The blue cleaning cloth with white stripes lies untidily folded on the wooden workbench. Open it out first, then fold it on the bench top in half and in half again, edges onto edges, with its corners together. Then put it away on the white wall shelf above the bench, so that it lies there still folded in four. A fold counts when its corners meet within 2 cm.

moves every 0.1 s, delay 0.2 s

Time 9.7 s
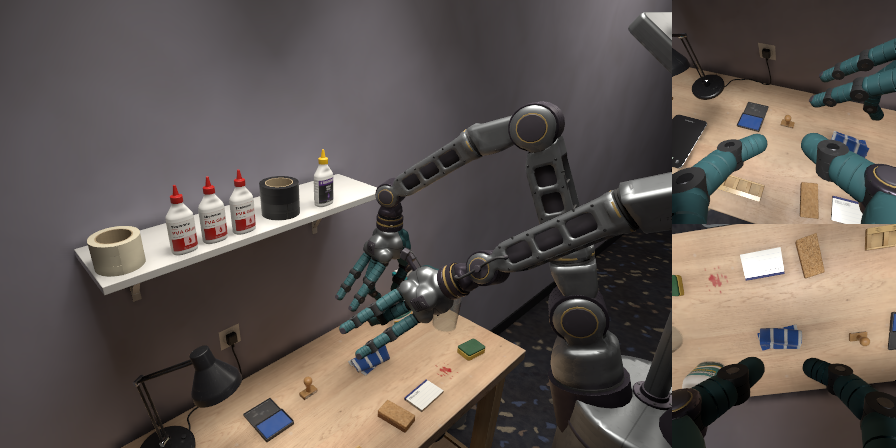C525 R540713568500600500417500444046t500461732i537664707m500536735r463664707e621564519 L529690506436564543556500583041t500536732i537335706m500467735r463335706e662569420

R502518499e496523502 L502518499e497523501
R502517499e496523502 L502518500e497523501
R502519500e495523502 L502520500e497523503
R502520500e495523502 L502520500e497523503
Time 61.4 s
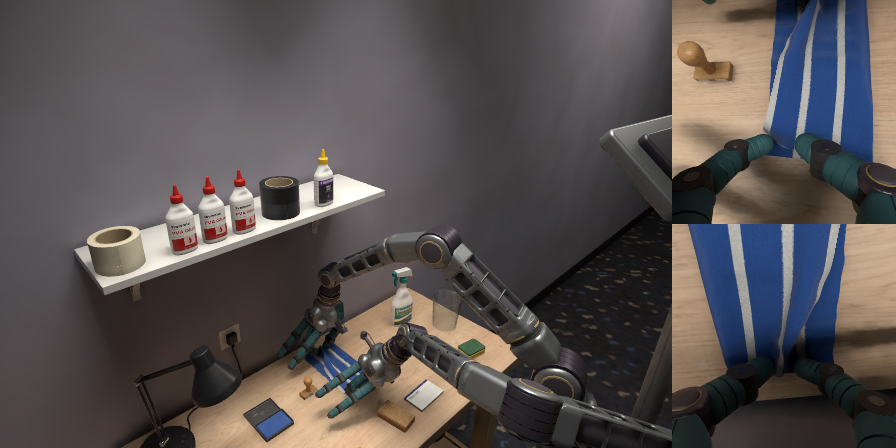C525 R483800601486599507422494438025t500472732i537662709m500525734r463662709e576656541 L517799548455585529572515568025t500528732i537336707m500475734r463336707e603695425

R501497499t500498500m500503500 Lt500502500m500498500
R494498494t500496500m500504500 L498498495t500507500m500492500
R485499488 L494498490t500508500
R479500484 L491498486e496510492
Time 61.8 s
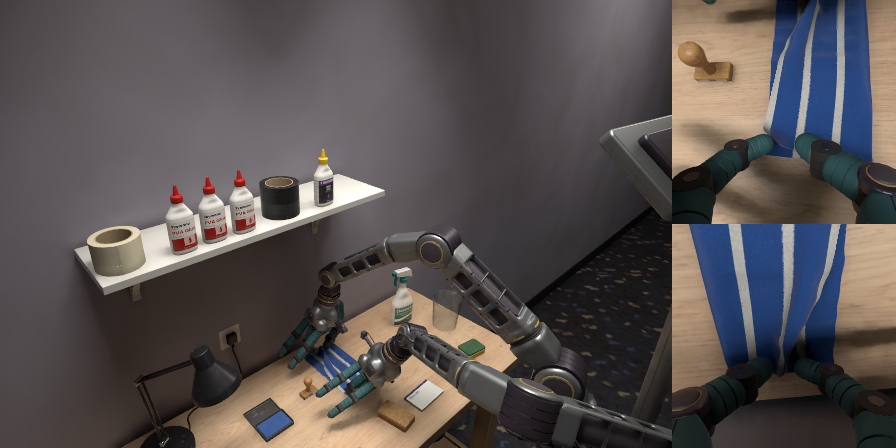C525 R483800601486599507422494438025t500472732i537662709m500525734r463662709e576656541 L517799548455585529572515568026t500528732i537336707m500475734r463336707e603695426

R478499484 L491499486e496511492
R478498485 L491499485
R478497486 L491498486
R479492486 L491496486500500500500
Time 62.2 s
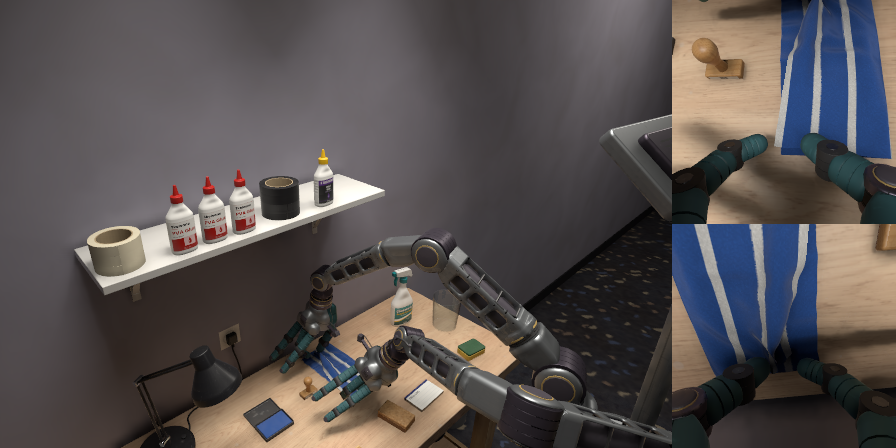C525 R475800596487599507421494438032t500468732i537662709m500529734r463662709e572659539 L514799543455585529572515568040t500536732i537336707m500467734r463336707e602697422

R480486486 L492495486
R487472489500502500500 L494482487
R497459492499506500500 L496466488
R509456494498514499500 L502456483502501501500e503486480
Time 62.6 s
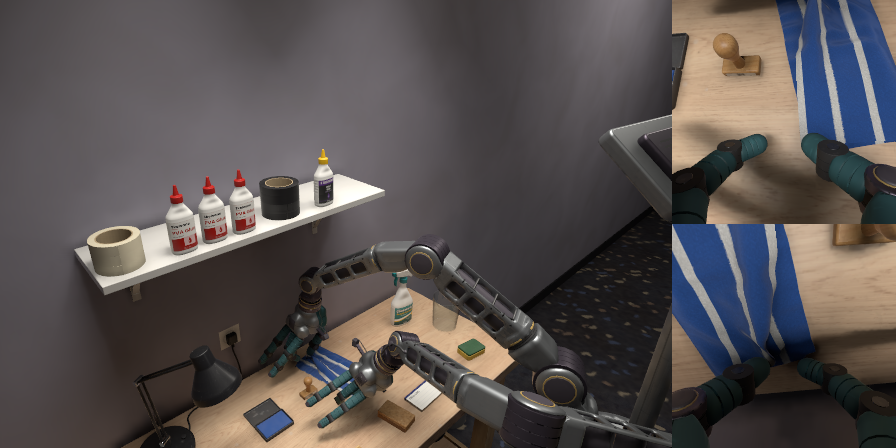C525 R465798590487599507421494438032t500468732i537662709m500529734r463662709e567662536 L509799538456585529572515568041t500536732i537336707m500467734r463336707e602697417

R518464492496522498500 L507456476504502502500e504486464
R521473490495527496500 L510460468506503503500
R522475491494528495500 L511463465507505504500
R522474493494528495500 L513464463508505503500
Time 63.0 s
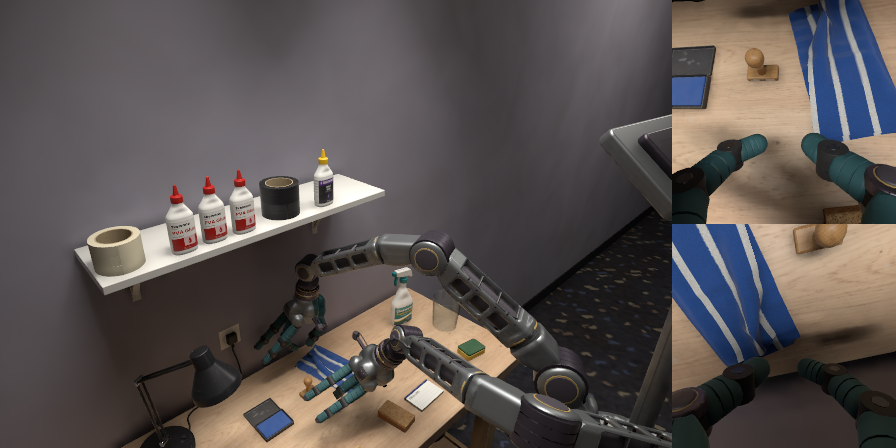C525 R467783586490599507411494455032t500468732i537662709m500529734r463662709e570655532 L509784530454583532572514568041t500536732i537336707m500467734r463336707e604689407

R523474492494528495500 L513464463508505503500e514496441
R524476492496528496500r500502498 L513463463508505503500e515500443
R525479495497529498500 L513465463508505502500e517503444
R526482495498530499500 L514467462510505501500e519508443
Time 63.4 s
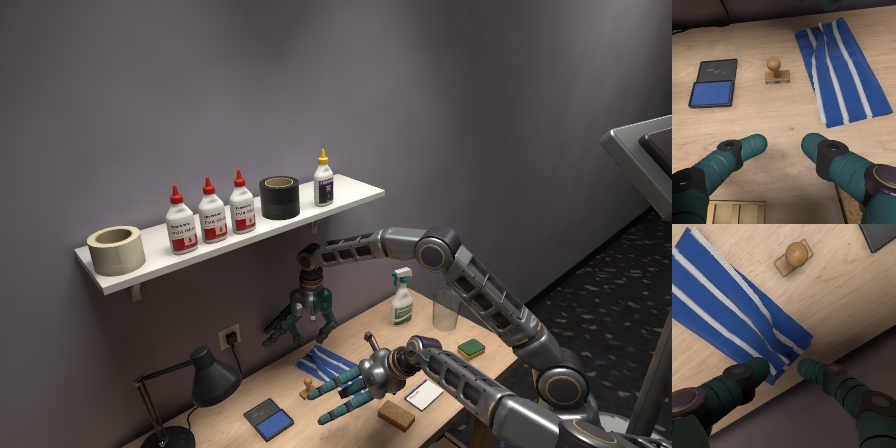C525 R476773582497600502400498494032t500468732i537662709m500529734r463660710e573650529 L514768516451575543576513564041t500536732i537336707m500467734r463336707e610681382

R527484494498530499500 L515471460511506501500e521518439
R527485492498530499500r500508492 L516474457512507500500e522530437
R527486490498529500500r500507494 L516475455512508500500e522541438
R528486491499528500500 L516475455512508500500e522551441
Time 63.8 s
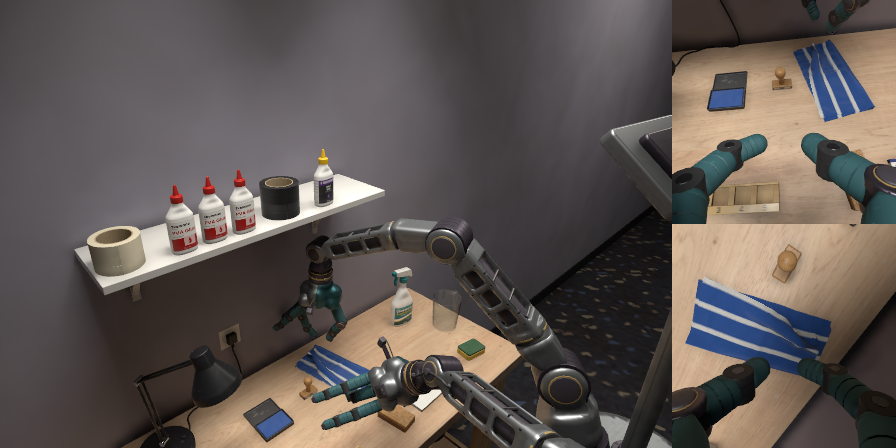C525 R486766579499600501407499536032t500468732i537662709m500529734r463659711e580642525 L520755500451567556579508560041t500536732i537336707m500467734r463336707e620682357

R527485491499527499500 L516475458513508500500
R519489494499518499500r500503497 L512482471509506499500
R509495498499507499500
L501498503501502499500
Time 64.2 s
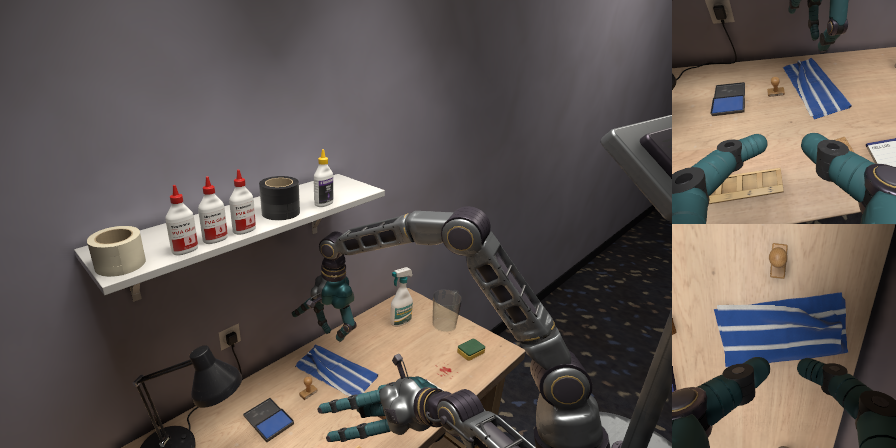C525 R497760575499600501430499571032t500468732i537662709m500529734r463663707e589633522 L526744482456555571585500553041t500536732i537336707m500467734r463336707e632697332

R500500502
L501498500
R502496499
hold
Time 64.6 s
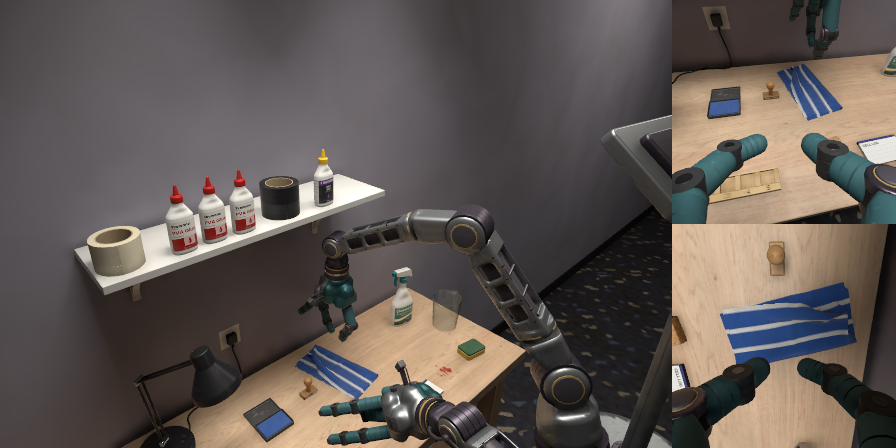C525 R498760575500600500435500576032t500468732i537662709m500529734r463662709e590633522 L527743480459553574587498550041t500536732i537336707m500467734r463336707e633703329

L502499500
R502498499 L502499500
hold
hold
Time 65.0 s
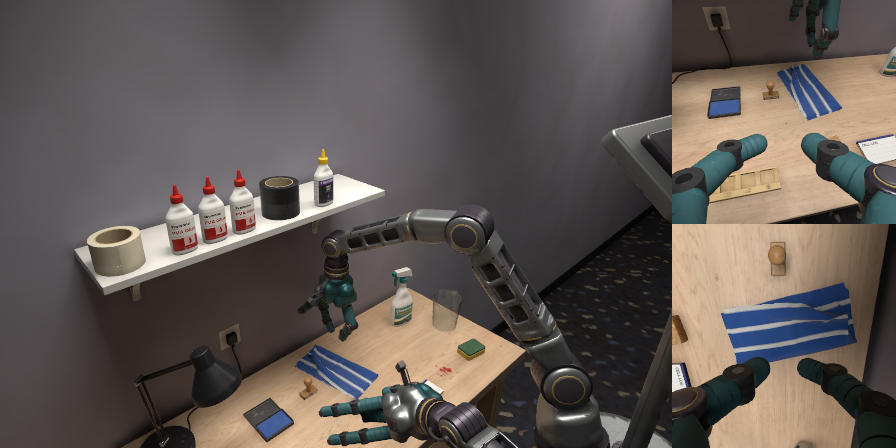C525 R499759575500600500434500575032t500468732i537662709m500529734r463662709e590633522 L527742479459553574587497550041t500536732i537336707m500467734r463336707e633703328

L502498500
hold
R500501502500496500500t500503500i500502497m500497500r500503497
R495508505501486500500t500502499i500501499m500497499r500501499
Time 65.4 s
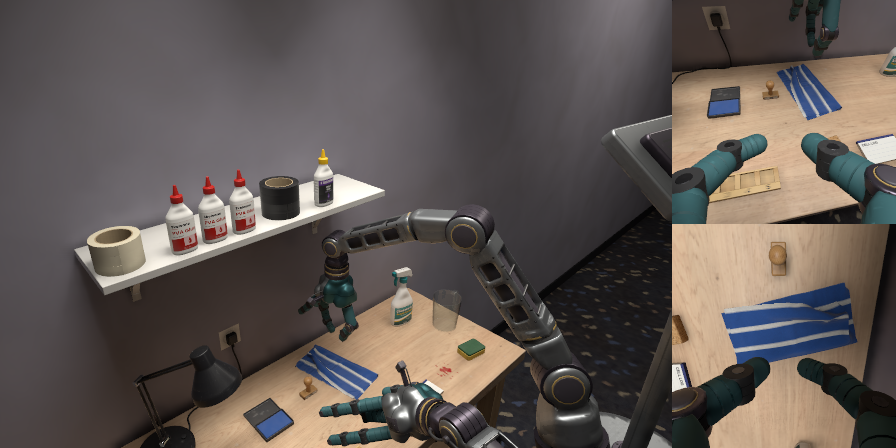C525 R499759574500600500434500575032t500468732i537662709m500529734r463662709e590632522 L528742479459553574587497550041t500536732i537336707m500467734r463336707e633703328

R490515508502477500500t500501500i500503497m500500501r500503497
R487519509503473500500t500501500m500499500r500503497
R488518510503473500500t500503499i500503498m500496499r500501499
R489517508503473500500t500499500i500505496m500499500r500504496
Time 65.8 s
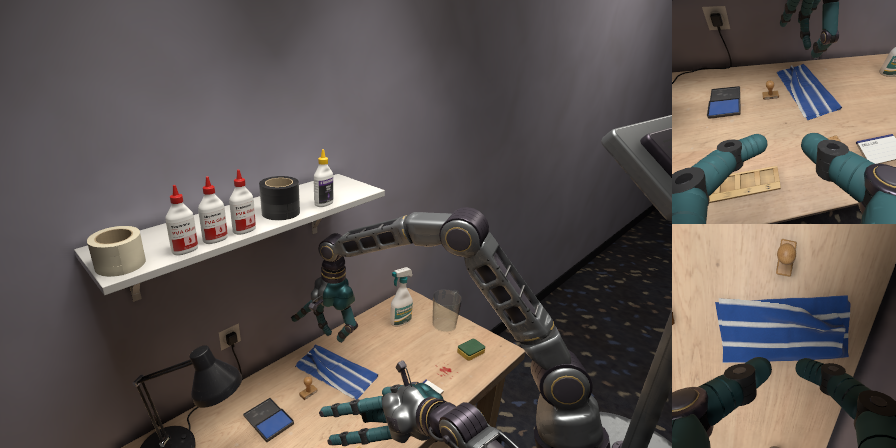C525 R495764577500600501418500558029t500470731i537659711m500527734r463660710e587635523 L528743479459553574587497550041t500536732i537336707m500467734r463336707e633703328

R489516510504473500500t500502500i500503497m500497499r500503497
R489516509504473501500t500499501i500503497m500501501r500505495
R489517509503474501500i500501499m500499500r500505496
R488517509503474501500t500503499i500500499m500495499r500502498
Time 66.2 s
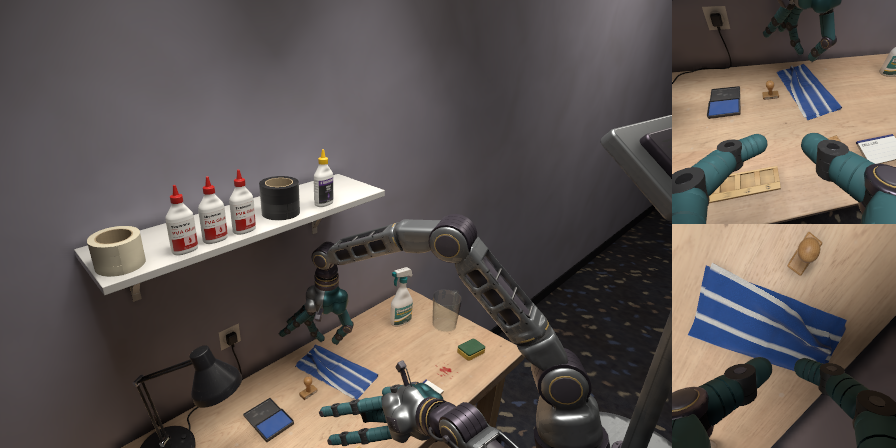C525 R490772581500600505402499520026t500471731i537661709m500525734r463659712e581641525 L528742479459553574587497550041t500536732i537336707m500467734r463336707e633703328

R489517510503473501500t500501500i500505495m500501500r500506494
R489517508503473501500m500502501r500503497
R489518510503476501500i500506494
R490520509503482501500i500506494 L502498500
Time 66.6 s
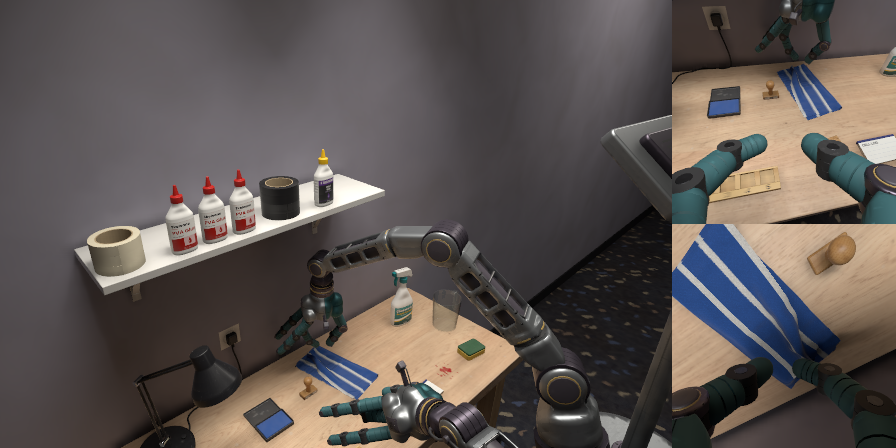C525 R484781585498600507402500479023t500472731i537658712m500523734r463662708e576647528 L528743479459553574587497550041t500536732i537336707m500467734r463336707e633703328

R491523510502489501500i500506494
R492525509501495501500i500506494
R494525509
R497520505i500506494
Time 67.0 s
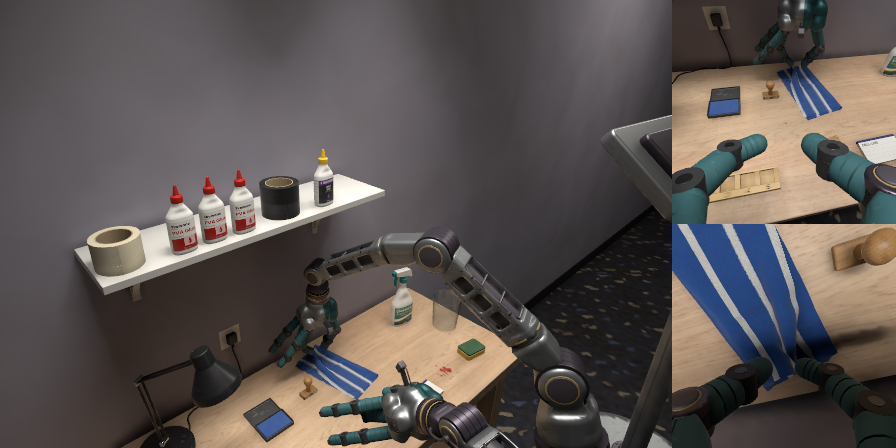C525 R479790589497600508410501456026t500471732i537658712m500526735r463664706e572653532 L528743479459553574587497550041t500536732i537336707m500467734r463336707e633703328

R500515501501501502500i500507494
R502512499i500507494
R502510499
R501505500
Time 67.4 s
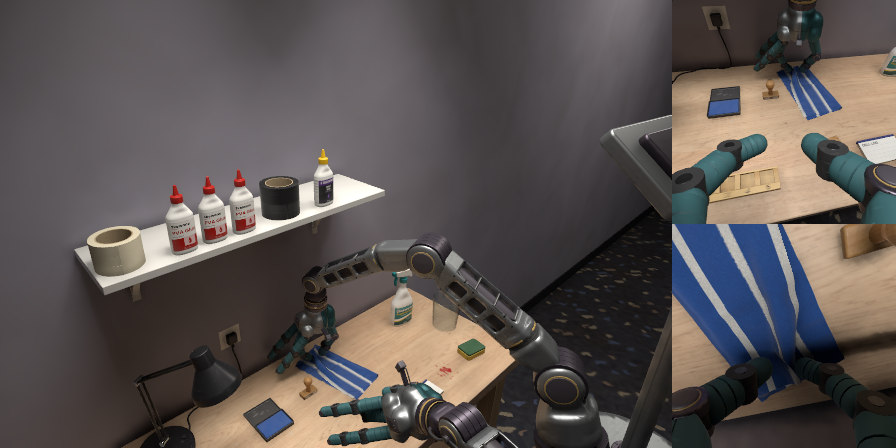C525 R478799591496600509410501456026t500471732i537659711m500526735r463664706e568659534 L528743480459553574587497550041t500536732i537336707m500467734r463336707e633703328

hold
hold
R502497500
hold
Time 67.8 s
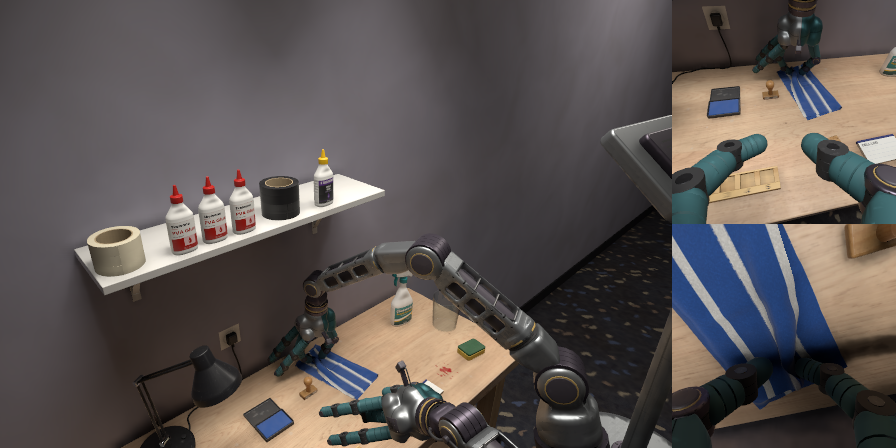C525 R478802591496600509410500456026t500471732i537664707m500526735r463664706e567660534 L528743479459553574587497550041t500536732i537336707m500467734r463336707e633703328

hold
R501499501m500501500
hold
hold
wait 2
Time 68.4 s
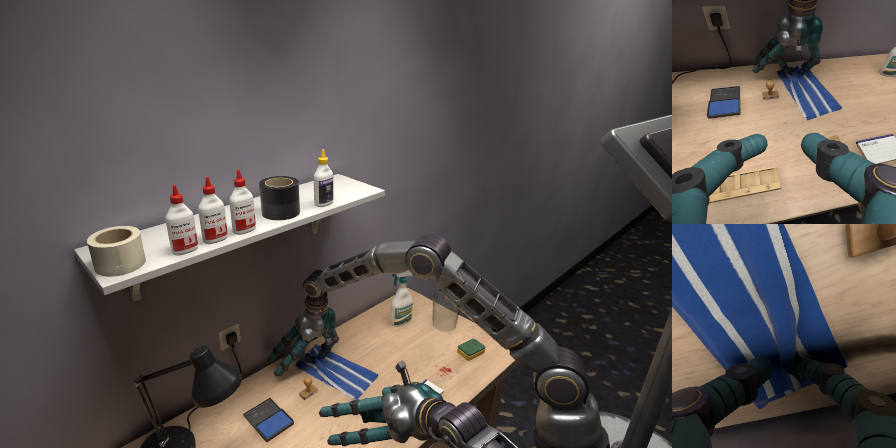C525 R478802591496600509410500456026t500471732i537664707m500526735r463664706e567660534 L528743479459553574587497550041t500536732i537336707m500467734r463336707e633703328

R501500500
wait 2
Rm500501500
Rt500494500m500506500
R500499499t500487500m500513500
R499499499t500479500m500521500
R499499498t500475500m500524500
R499499498t500478500m500521500
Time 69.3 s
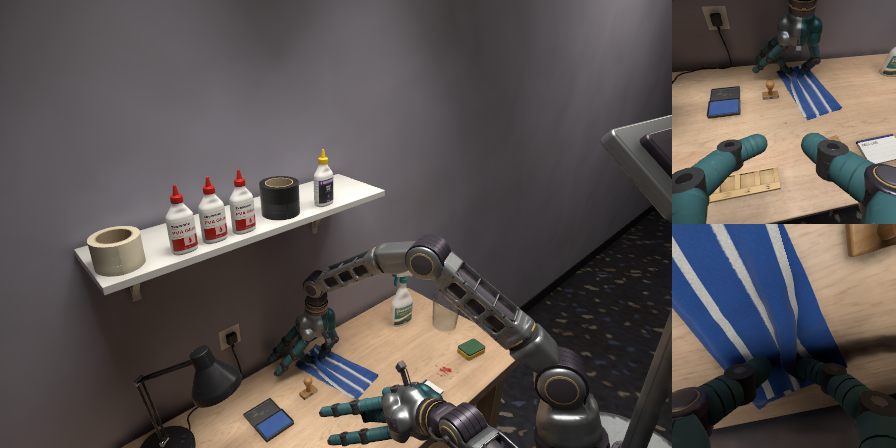C525 R477802591496599509410500456034t500468731i537664707m500530734r463664706e567661534 L528743479459553574587497550041t500536732i537336707m500467734r463336707e633703328

R498499498t500484500m500515500
R498498499t500499500m500502500r500499501
R498498498t500510500i500497502m500490500r500495504
R498498498t500515499i500492507m500483499r500490508
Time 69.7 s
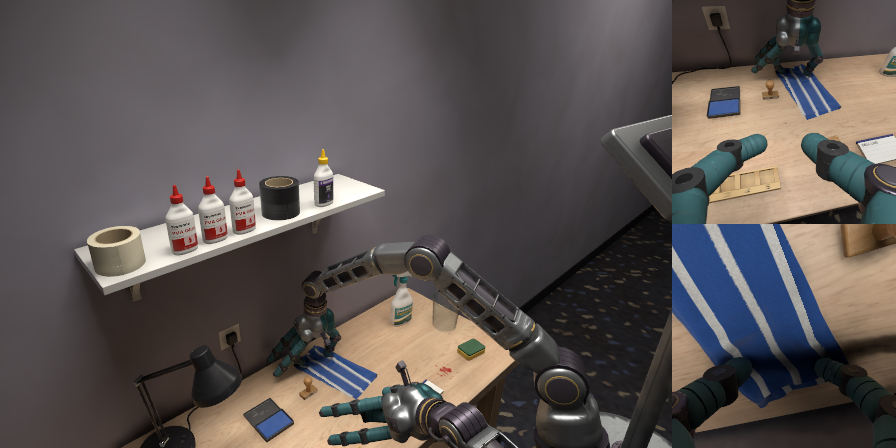C525 R476802590496599509410500456081t500444731i537664707m500553734r463664706e566661534 L528743479459553574587497550041t500536732i537336707m500467734r463336707e633703328

R498499498t500513499i500489509m500485499r500490508
R499499499i500490508r500490508
R499498499t500505500i500490508r500490507
R498498498i500490507r500489507
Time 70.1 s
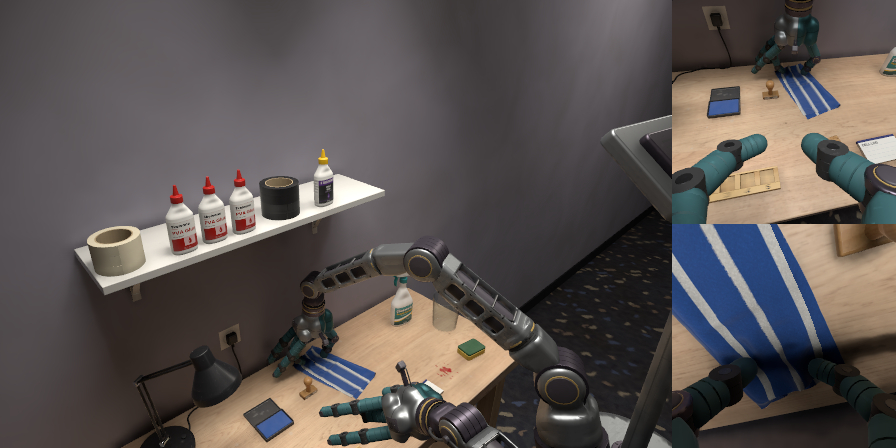C525 R475803590496600509410500456057t500454731i537658713m500540733r463656713e565662534 L528743479459553574587497550041t500536732i537336707m500467734r463336707e633703328

R498498498i500490507m500500501r500489507
R498498498i500499501m500501501r500491506
R498498499i500501499r500498502
R499498499t500500501i500506496r500505497
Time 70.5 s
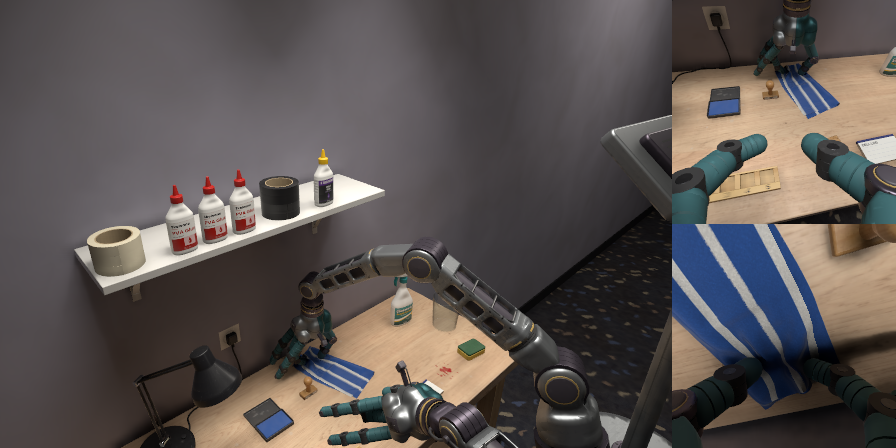C525 R474803589496600509410500456049t500459731i537645722m500536733r463644721e565663533 L528743479459553574587497550041t500536732i537336707m500467734r463336707e633703328

Ri500509493m500502501r500510494
Ri500514489r500511493
Ri500511491r500509493
Ri500507494r500507495
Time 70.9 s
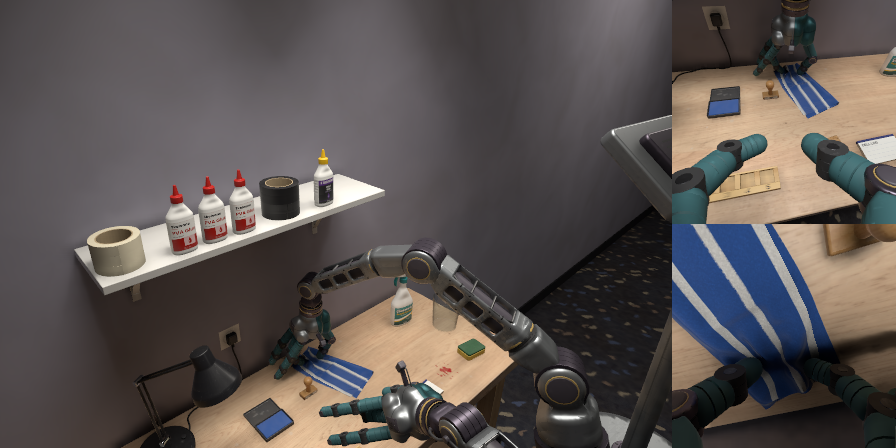C525 R473802589496600509410500456050t500459731i537647721m500537733r463645721e564663533 L528743479459553574587497550041t500536732i537336707m500467734r463336707e633703328

R501499500500500501500r500505496
R501499500499500503500t500497500i500507495m500504500r500506495
R501498499498500504500t500493500m500508500r500507494
R500499499t500491500i500506494m500510500r500508493
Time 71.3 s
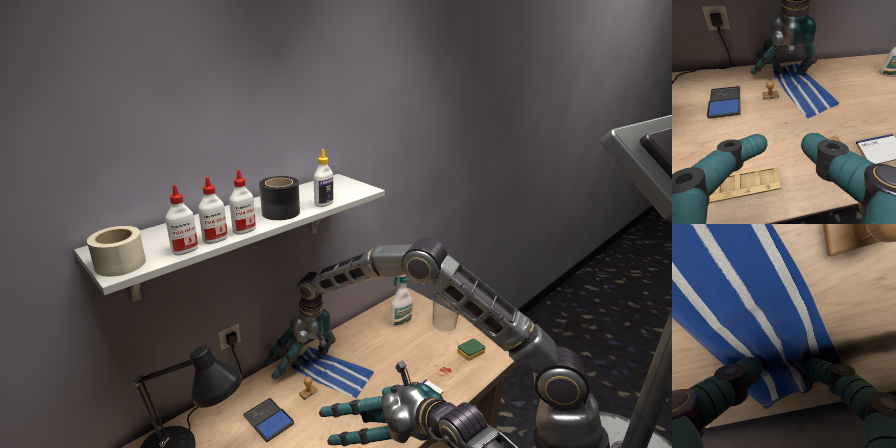C525 R473802589495599509410500456051t500459732i537654716m500538734r463656714e565663533 L528743479459553574587497550041t500536732i537336707m500467734r463336707e633703328

R500500499t500491500i500506494
R500500499t500492501i500506494
R500500499
R500500500t500495501
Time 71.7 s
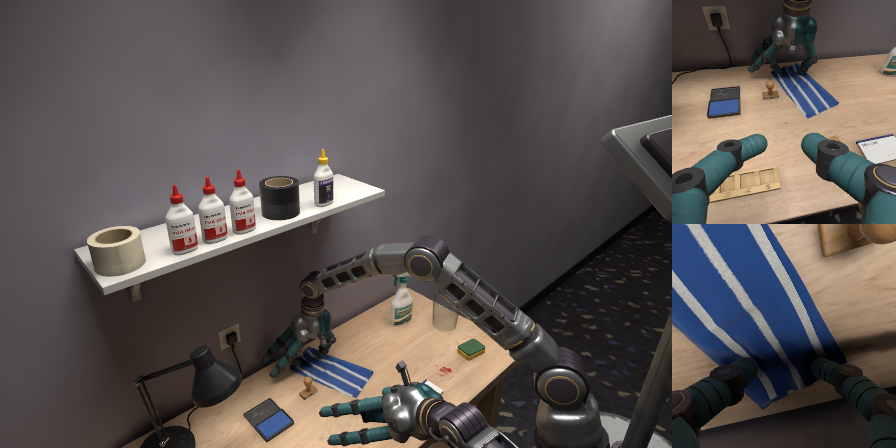C525 R472802588492599508410496456066t500452731i537656714m500547734r463663707e566662534 L528743479459553574587497550041t500536732i537336707m500467734r463336707e633703328

R500500500t500495501i500504497
R499500500
R499500499i500506494
R499500499i500505495
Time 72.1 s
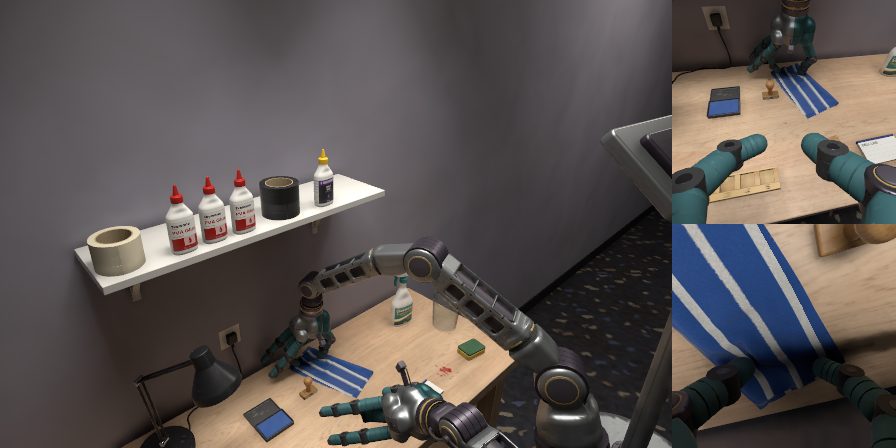C525 R471802588493599508410497456071t500449732i537657713m500548734r463664706e565662534 L528743479459553574587497550041t500536732i537336707m500467734r463336707e633703328

Rt500503500i500502498m500496500r500498502
Rt500508499i500493506m500491499r500491508
Rt500512498i500490508m500485497r500490508
Rt500511498i500490508r500490508
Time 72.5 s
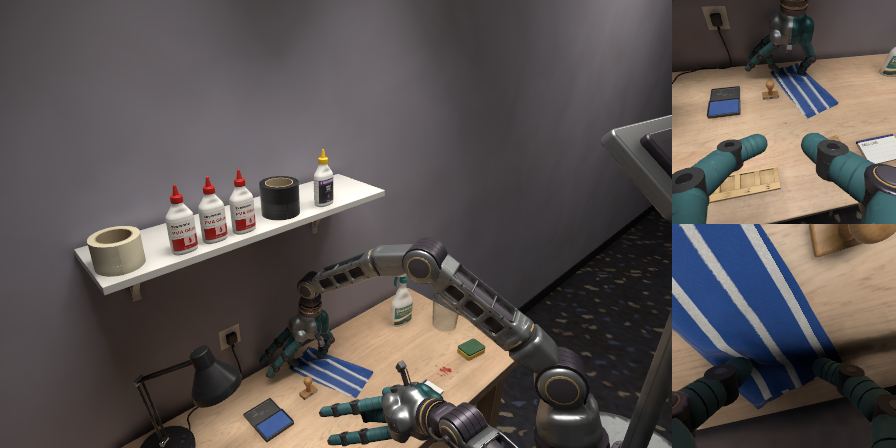C525 R470802588493599508410497456073t500446732i537663707m500548734r463664707e565663534 L528743479459553574587497550041t500536732i537336707m500467734r463336707e633703328

Ri500490508m500494499r500490508
Rt500504500i500490507m500500501r500490507
R501499500i500489507m500502502r500489507
Rt500501501m500502502
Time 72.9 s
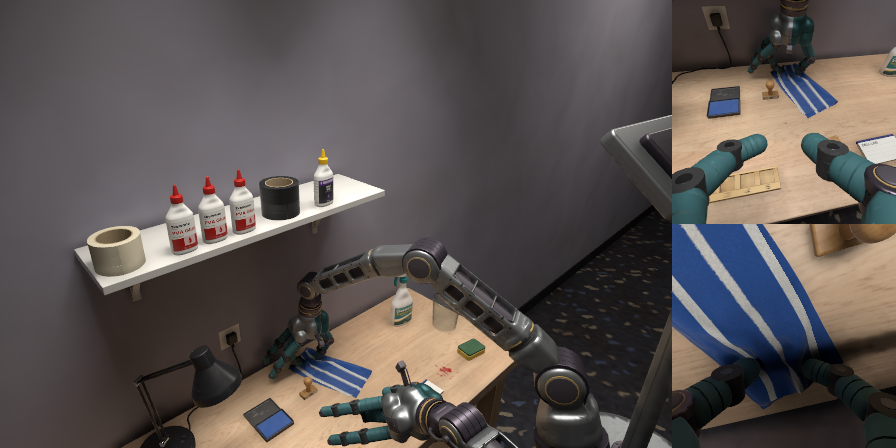C525 R470802588493599508410497456049t500457730i537652716m500534731r463653716e565663534 L528743479459553574587497550041t500536732i537336707m500467734r463336707e633703328

Ri500495503r500495503
Ri500502499m500501501r500502499
Ri500506496r500506496
Ri500508495m500507501r500508495
Rm500508501
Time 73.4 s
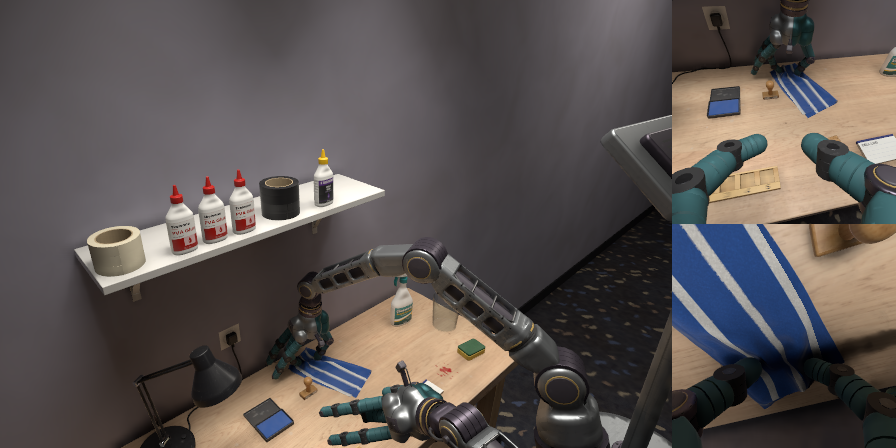C525 R470802588493599508410497456050t500458731i537641724m500537734r463641723e565663534 L528743479459553574587497550041t500536732i537336707m500467734r463336707e633703328

hold
Rm500507501
Rm500507500
Rm500506500
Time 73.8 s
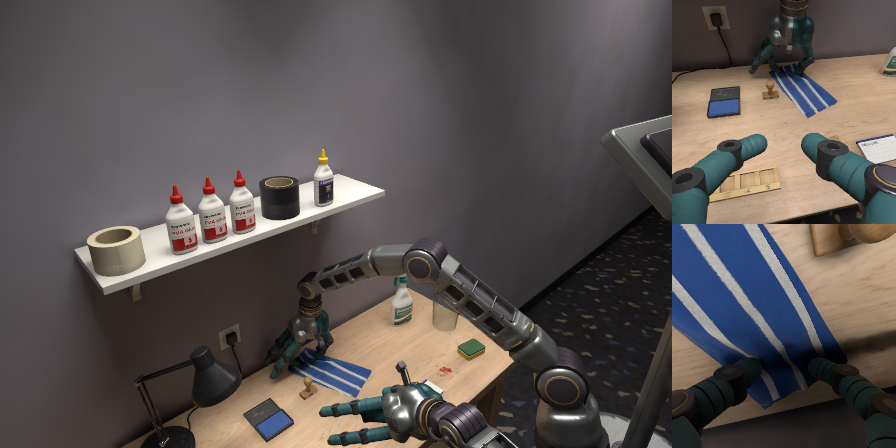C525 R470802588493599508410497456057t500458731i537649719m500544735r463649718e565663534 L528743479459553574587497550041t500536732i537336707m500467734r463336707e633703328

Rm500506500
Rm500506500
Rm500506500
Rm500506500
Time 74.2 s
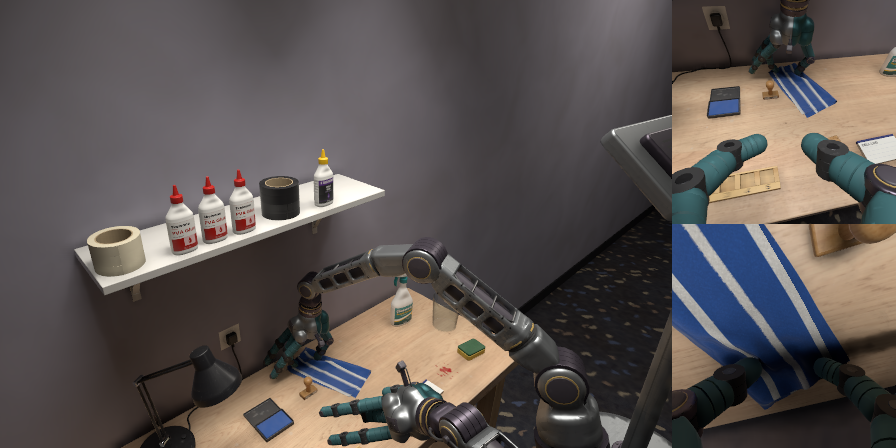C525 R470802588493599508410497456064t500458731i537649719m500550735r463649718e565663534 L528743479459553574587497550041t500536732i537336707m500467734r463336707e633703328

Rm500506500
Rm500506500
Rm500505500
hold
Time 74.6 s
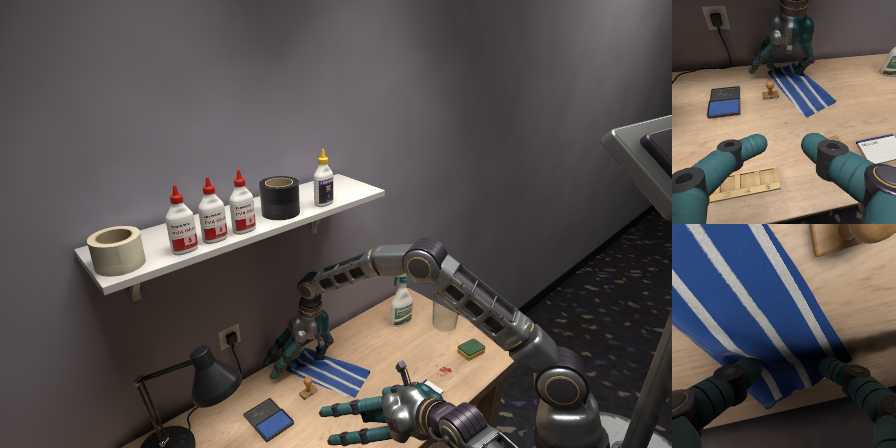C525 R470802588493599508410497456070t500458731i537649719m500557735r463649718e565663534 L528743479459553574587497550041t500536732i537336707m500467734r463336707e633703328

hold
hold
R501497500 L494510518496497499500e486481522
R501495500 L487521536491493499500e475460545
R501494502 L484526548488492499500e469453561
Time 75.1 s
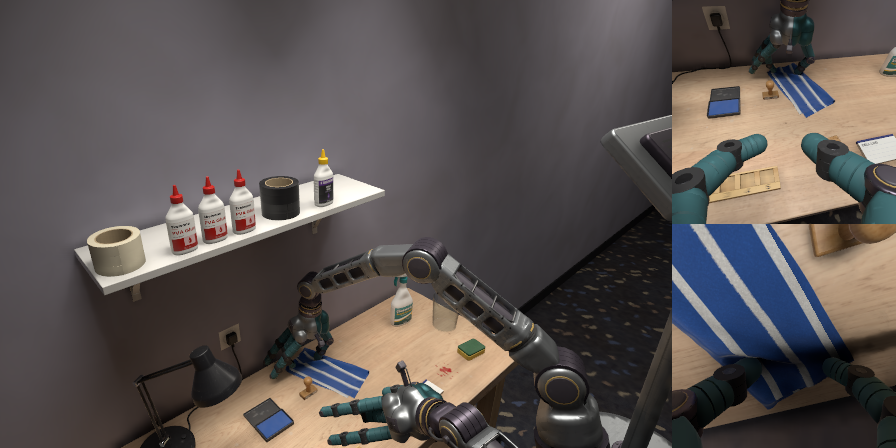C525 R470802588493599508410497456074t500458731i537649719m500561735r463649718e565663534 L528743479459553574587497550041t500536732i537336707m500467734r463336707e633703328

R502492501 L484525545488491499500e471456566
R501490499 L485525542488490499500e473463570
R501490498 L485525542488490499500e473474574
R501492498500499499500 L484525543488491500500e474483577
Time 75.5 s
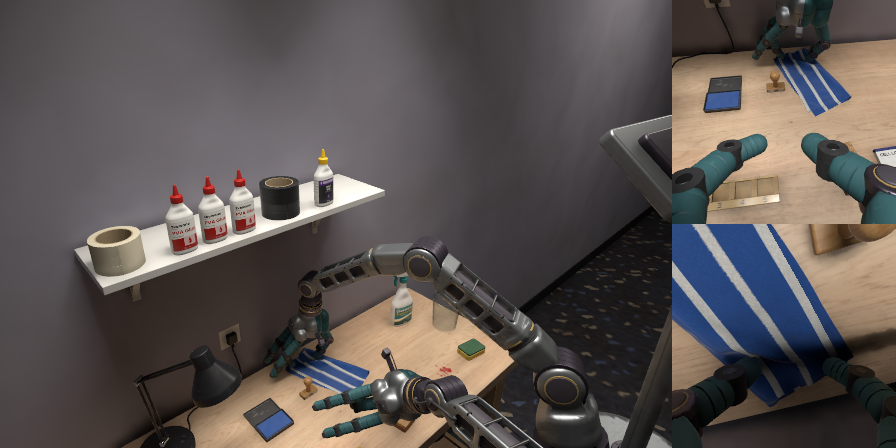C525 R470801588492599507410496456075t500458731i537649719m500561735r463649718e566662534 L520754496455564562582502557041t500536732i537336706m500467734r463336706e622688349

R500492498500497499500 L483526543488491500500e476491579
R500492497500496498500 L486526540489492500500e480498575
R500493496500497498500 L489525536490492499500e483507569
R500493495500497498500 L490524531492493499500e486512562
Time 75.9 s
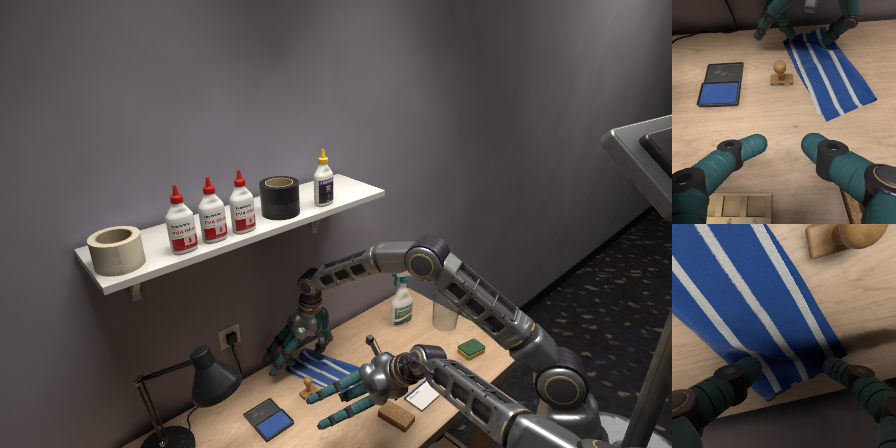C525 R470798587492599507411496455075t500458731i537649719m500561735r463649718e566660533 L513766513451575545575509566041t500536732i537336706m500467734r463336706e611681378

R500493495500497499500 L492525528493495499500
R500493496500497499500 L492526527494495498500
R500492496500497498500 L493525528494495498500
R500493497500497498500 L492525529494495498500
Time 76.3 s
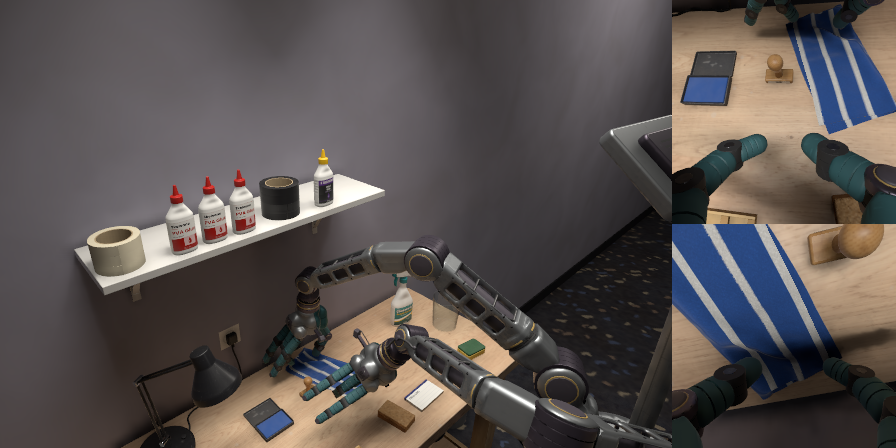C525 R469796585493600507413498450075t500458731i537649719m500561735r463649718e566660532 L508778526452582532570514570041t500536732i537336706m500467734r463336706e605685403

R500494497500497499500 L492524527495496499500
R501496498500498499500 L496514517497497500500
R502496498 L500504506
hold
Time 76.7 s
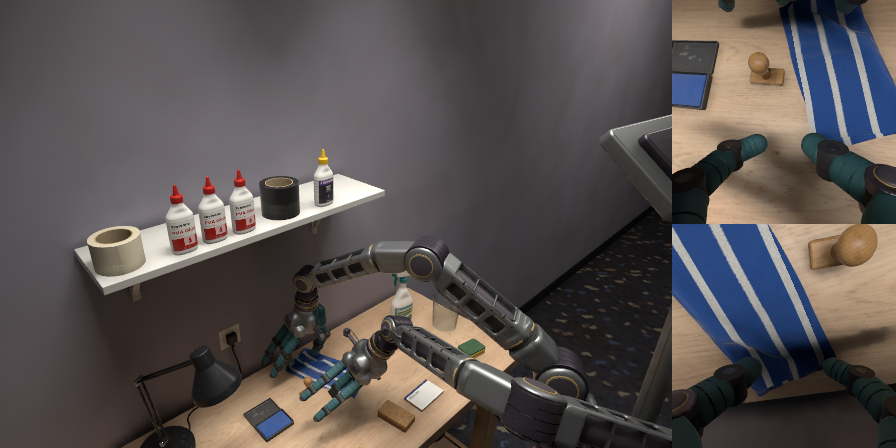C525 R469794584495600507416499446075t500458731i537649719m500561735r463649718e566660532 L504790538456587522567515573041t500536732i537336706m500467734r463336706e603694426

R502497499 L502497498
hold
hold
R501499500 L501499501
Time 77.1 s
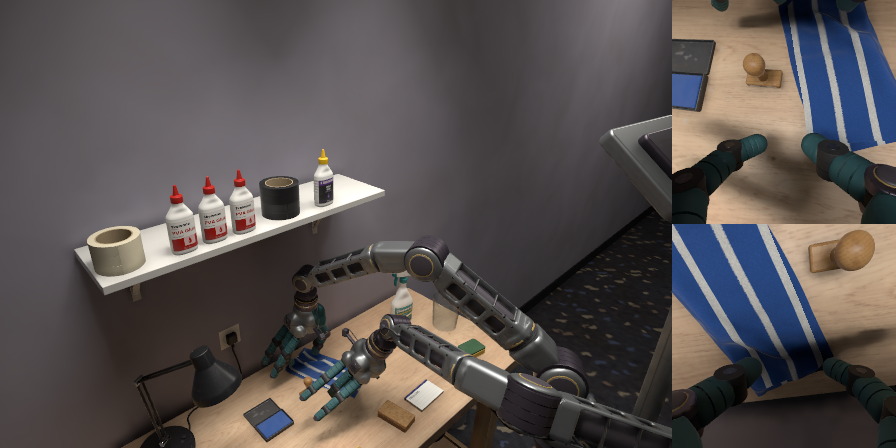C525 R469793584495600507416500446075t500458731i537649719m500561735r463649718e566660532 L503791539455587520565517574041t500536732i537336706m500467734r463336706e604694429

R501499500 L500499501
hold
R501498500
hold
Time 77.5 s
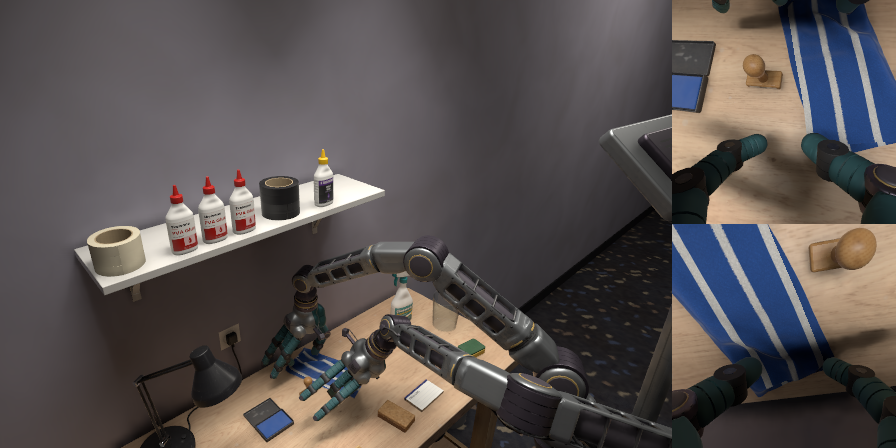C525 R469794584496600507416500446075t500458731i537649719m500561735r463649718e565661532 L503791539454587520565517574041t500536732i537336706m500467734r463336706e604695429

hold
Rt500485502i500505496r500504497
Rt500487502
Rt500487502r500504497
Rt500487501i500505496r500504497
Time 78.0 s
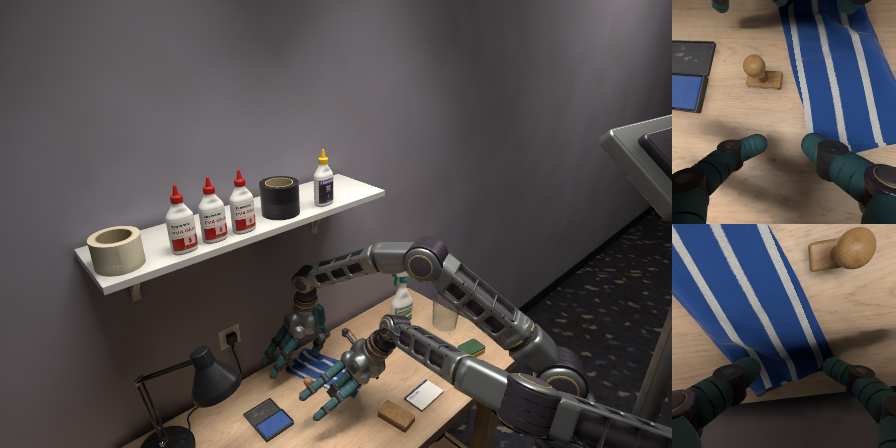C525 R469794584496600507416500446080t500453732i537651717m500561735r463651717e565661532 L503791539454587521565517574041t500536732i537336706m500467734r463336706e604695429

Rt500487501i500505496r500503497
Rt500487500i500505496r500503497
Rt500487500i500505496r500503497
Rt500487500i500504496r500506495
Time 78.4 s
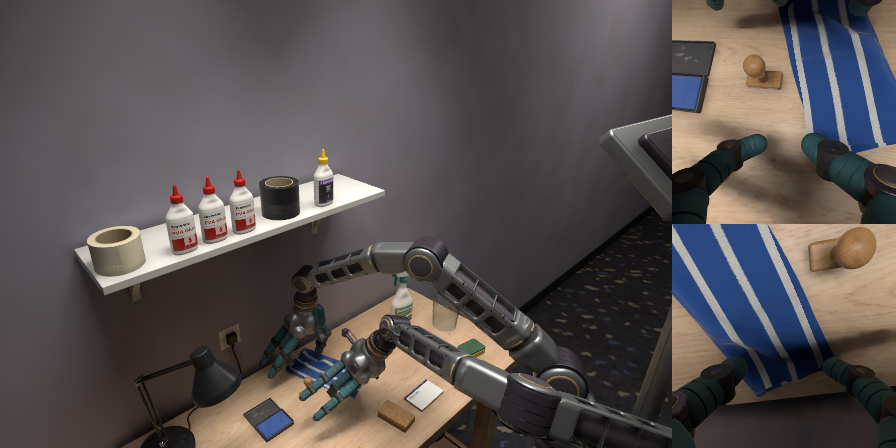C525 R469794584496600507416500446095t500438734i537657712m500561735r463655714e565661532 L503791539454587521565517574041t500536732i537336706m500467734r463336706e604695429

Rt500487499i500504497r500506495
Rt500487499i500503497r500506495
Rt500488499i500503498
Ri500502497
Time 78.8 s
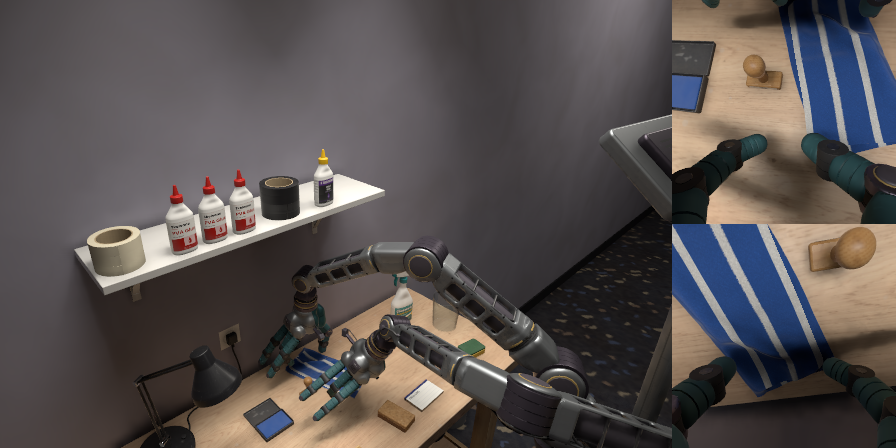C525 R469794584496600507416500446109t500424733i537662708m500561735r463661709e565661532 L503791539454587521565517574041t500536732i537336706m500467734r463336706e604695429

Rt500493500i500501498r500501499
Rt500495500i500502498
R502497500t500495500i500501500
R502496500t500495500i500500501
